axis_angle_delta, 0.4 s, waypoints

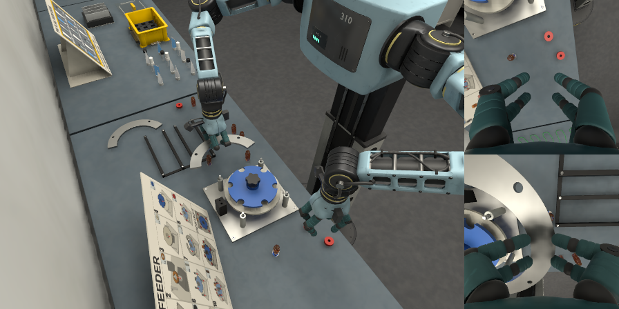R 420 -120 971, 0 0 -100, -4 -100 0, 25, tips 19 -21 108, 19 20 108, -19 20 108, -19 -21 108. L 339 307 1032, 0 0 -100, -94 34 0, 36, tips 18 26 131, 19 -26 131, -19 -26 131, -19 26 131. Base. Camera 714 544 1753, -31 -57 -76, -87 49 -2

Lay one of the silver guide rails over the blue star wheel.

right position: -3.1 5.9 -0.4; rotation: 0.90 0.41 0.16 0.3; gripper: 1.1; thumb: 0.0 0.5 -0.3; index: 0.0 -0.7 -0.3; middle: 0.0 -0.7 -0.3; ring: 0.0 0.7 -0.4
left position: 0.0 0.0 0.0; gripper: 3.6; index: 0.0 0.0 0.0; middle: 0.0 0.0 0.0; ring: 0.0 0.0 0.0
base: 0.0 0.0 0.0
